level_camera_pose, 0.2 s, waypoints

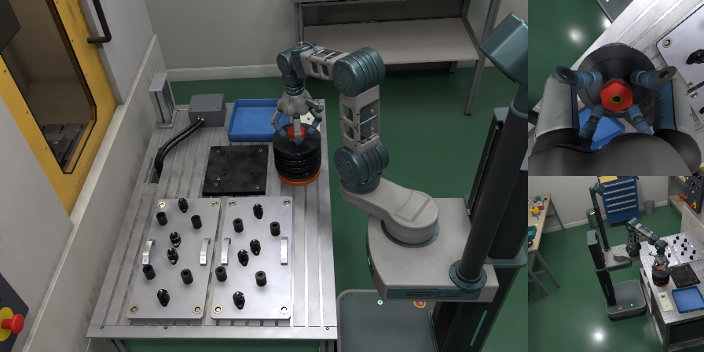R 12 1028 1235, 0 100 0, -100 0 -2, 70, tips 0 -44 157, 44 0 157, 0 45 157, -45 0 157. Base. Camera 1203, -6 70 71, 100 9 0
R503757559500600500400500498070t500500500i500500500m500500500r500500500 B500500500

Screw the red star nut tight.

R503757559500600500432500427070r499500501
